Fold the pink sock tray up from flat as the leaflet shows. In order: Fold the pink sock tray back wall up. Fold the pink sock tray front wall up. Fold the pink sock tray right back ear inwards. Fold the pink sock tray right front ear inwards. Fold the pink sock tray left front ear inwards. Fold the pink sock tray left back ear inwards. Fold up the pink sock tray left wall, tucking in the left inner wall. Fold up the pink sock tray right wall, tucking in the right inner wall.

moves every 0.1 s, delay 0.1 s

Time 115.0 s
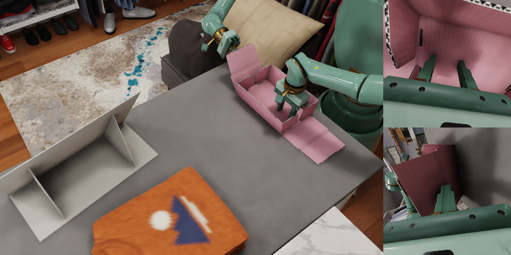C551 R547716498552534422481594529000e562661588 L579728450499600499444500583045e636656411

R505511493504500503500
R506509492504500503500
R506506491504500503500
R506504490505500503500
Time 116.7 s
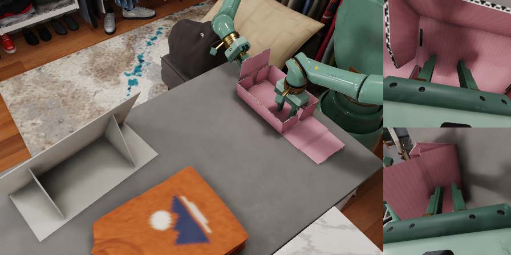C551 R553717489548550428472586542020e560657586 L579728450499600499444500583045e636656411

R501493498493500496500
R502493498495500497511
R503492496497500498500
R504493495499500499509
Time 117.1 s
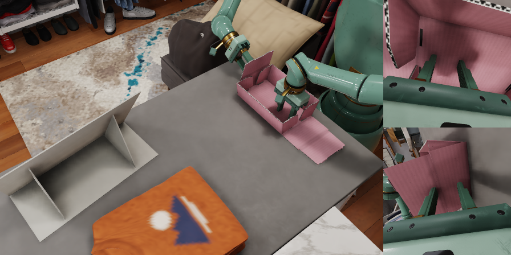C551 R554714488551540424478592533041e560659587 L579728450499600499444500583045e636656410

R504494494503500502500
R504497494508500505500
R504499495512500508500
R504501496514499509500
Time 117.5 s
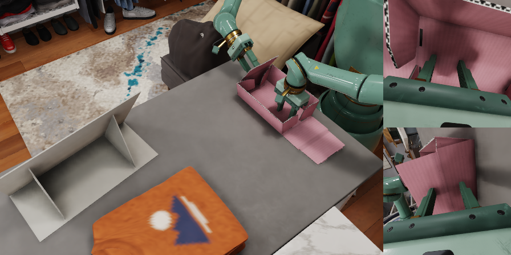C551 R556711485549547427474588540049e560657587 L579728450499600499444500583045e636656411

R503503496515499510500
R503505496516500511505e488475475
R502505497516500511500
R501506498516500511497
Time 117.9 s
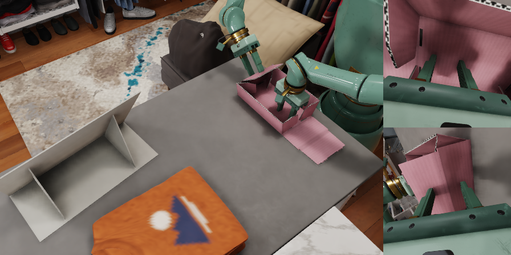C551 R557711484541568439462573557054e558649584 L579728450499600499444500583045e636656411

R501507499517500512500
R501508500517500512500
R501508500517500511500
R500507500516500510500
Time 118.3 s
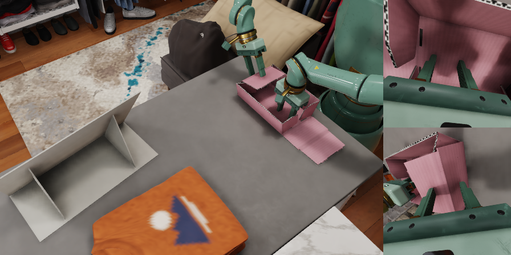C551 R558713483529586457452552571051e555640577 L579728450499600499444500583045e636656411

R499505501510500507500
R499506501505500503503
R499507501502500501500
R500507501501500501497
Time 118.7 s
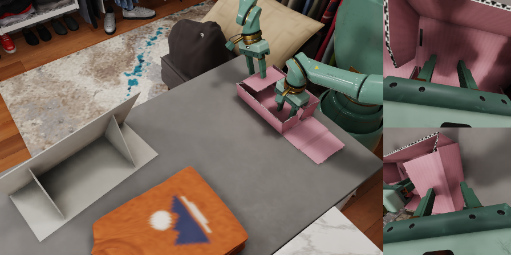C551 R558712483522592467449540576054e554633570 L579728450499600499444500583045e636656411

hold
hold
hold
R498507502500500499496
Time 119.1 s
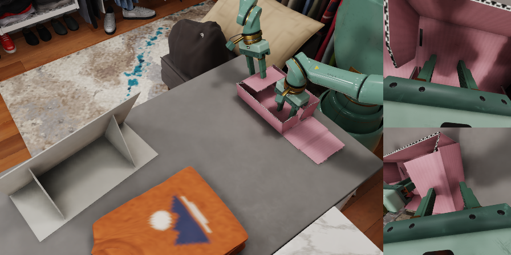C551 R558712482522592466448540576051e554633570 L579728450499600499444500583045e636656411

R498506503498500498491
R496507505497500498500
R495508506497501498495
R495508506497501497500
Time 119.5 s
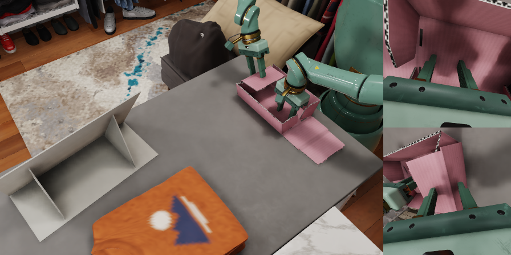C551 R558712482525589462449546573041e555635572 L579728450499600499444500583045e636657411

R496509506497501498500
R496509506
R497509505501500500500
hold
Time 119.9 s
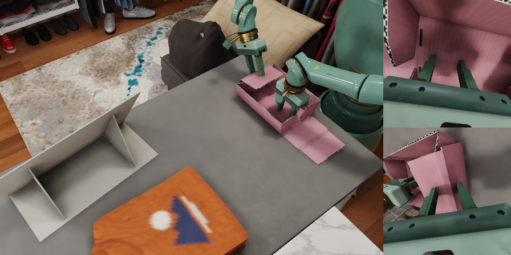C551 R557712483528586457452551571041e555638576 L579728450499600499444500583045e636657411

hold
L500503500
L500499500500501499500
L500494500500504500500
L499487501500508500500
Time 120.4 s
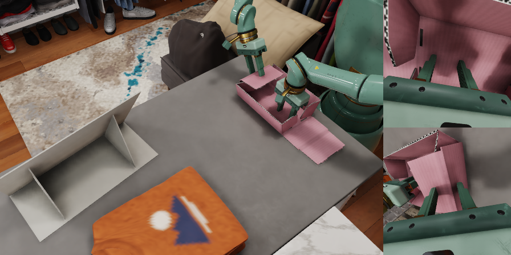C551 R557712483529585457452552571041e555638576 L580728449499600499444500583045e636656410

R497509505 L499482502500513500500
L499480503500518499500
L499479502499520499500
L498477502499520500500
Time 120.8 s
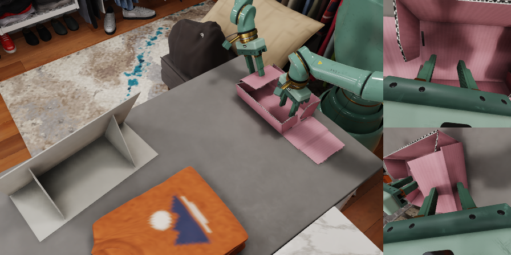C551 R557712483529585457452552571041e555638576 L580722449499600500456500590045e636653409

L498476502500519500500
L499477501500519499506
L500480501500519499500
L500483501500519500513
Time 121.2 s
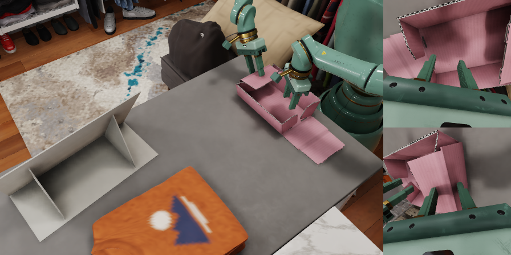C551 R557712483529585457452552571041e555638576 L580711450499600500487500599051e636648409

L501488498500519500500
L503492495499520499516
L504496494499520499500
L505499492500520499516
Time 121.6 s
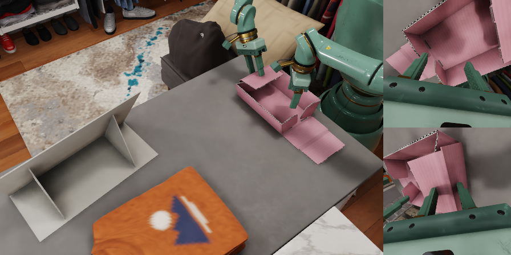C551 R557712483529585457452552571041e555638576 L581705449499600500515500599080e638646407

L506502491500519500500
L507503490500519500511
L507502490500519500500
L506502490500519499503
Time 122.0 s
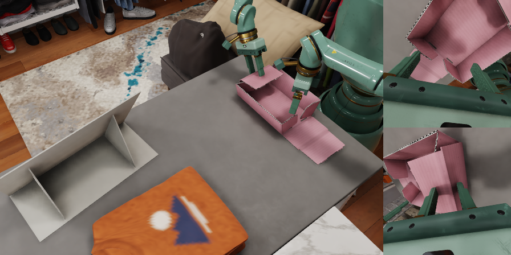C551 R557712483529585457452552571041e555638576 L585705444499600500543501590107e641648403

L506504491499519499500
L505505493499519500500
L504504494499519500500
L503504495500519499500
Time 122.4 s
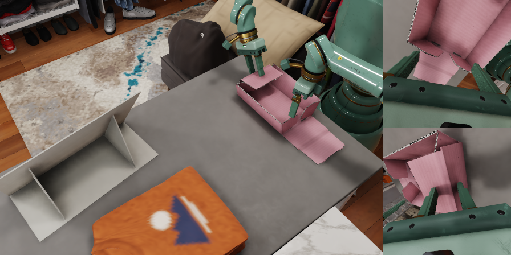C551 R557712483529585457452552571041e555638576 L588706440499600500566501575110e644651400

L502503498500516499500
L500503500500511500500
L499502502500506500500
hold
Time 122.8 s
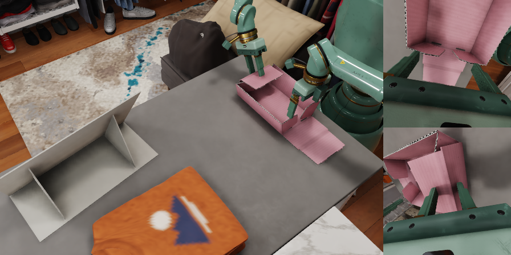C551 R557712483529585457452552571041e555638576 L589707438499600500581501558110e646654398

L499501502
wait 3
L498501502
hold
L498501502
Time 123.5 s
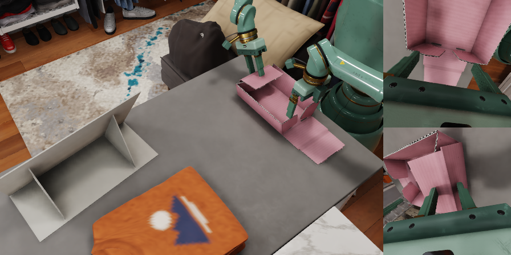C551 R557712483529586457452552571041e555638576 L589707438499600500582500557110e646654398

hold
hold
L500504504500499500500
L501506506
L501507506
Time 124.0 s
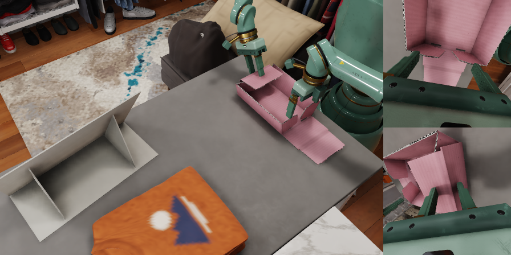C551 R557712483529586457452552571041e555638576 L589708439499600500582500557110e646654399

L500506504
L500506502
L499505501
L499504501
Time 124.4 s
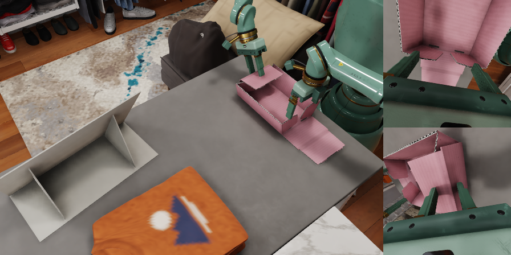C551 R557712483529586457452552571041e555638576 L590710439499600500582501557110e646655399

hold
hold
L499503502499500500496
hold
L499503502
